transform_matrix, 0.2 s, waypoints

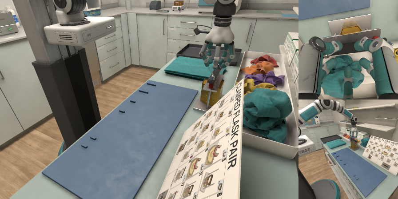R 744 -6 210, 0 1 -100, 95 32 0, 48, tips 0 -32 147, 31 -10 147, 19 26 147, -19 26 147, -31 -10 146. Base. Camera 739 -759 496, -31 78 -54, 94 35 -4
matrix: -0.318 0.948 0.003 0.744 0.948 0.318 0.007 -0.006 0.005 0.005 -1.000 0.210; gripper: 0.048; thumb: 0.000 -0.032 0.147; index: 0.031 -0.010 0.147; middle: 0.019 0.026 0.147; ring: -0.019 0.026 0.147; little: -0.031 -0.010 0.146
base: 0.000 0.000 0.000

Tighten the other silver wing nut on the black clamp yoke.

matrix: -0.682 0.731 0.002 0.742 0.731 0.682 -0.002 -0.026 -0.002 0.000 -1.000 0.210; middle: 0.019 0.026 0.146
